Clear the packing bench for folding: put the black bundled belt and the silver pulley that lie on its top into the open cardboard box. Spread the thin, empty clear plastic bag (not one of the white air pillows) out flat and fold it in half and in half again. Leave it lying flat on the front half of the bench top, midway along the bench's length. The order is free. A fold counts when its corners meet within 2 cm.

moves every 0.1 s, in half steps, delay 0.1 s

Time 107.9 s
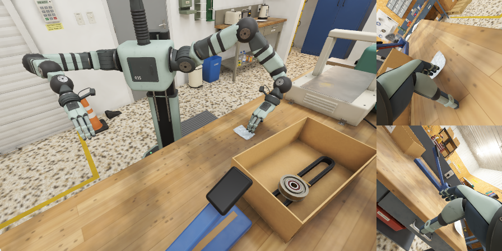C538 R408597368521594473557466426081t513489603i518589604m504590606r490590602e329557442 L573628411495600504579501562080t513510603i517412605m503409605r490409603e555535446

L556506551504496500500m500508502e525540525
L548506544
L534506532503498498500
L520506519503498498500
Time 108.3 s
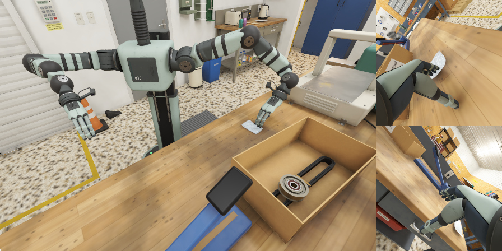C538 R408596368521594473557466426081t513489603i518589604m504590606r490590602e329557442 L584628419495600504578502563080t513510603i517412605m503409605r490409603e561543452

L509506511m501509501
hold
Lm501509501
hold
hold
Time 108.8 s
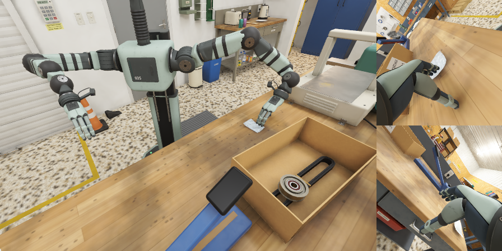C538 R408597368521594473557466426081t513489603i518589604m504590606r490590602e329557442 L585628421495600504577502563080t513510603i517412605m504411605r490410603e562545454

hold
L501486506
L500464509503498498500
L497452511501490497500m500501501
L492450514501482497500m499494499
